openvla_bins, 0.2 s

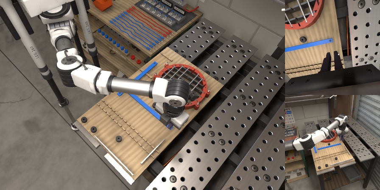R 98 110 823, -2 52 86, 73 59 -34, 11. Base. Camera 859, 1 -52 -85

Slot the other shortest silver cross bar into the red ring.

108 154 114 128 128 128 26 128 128 128
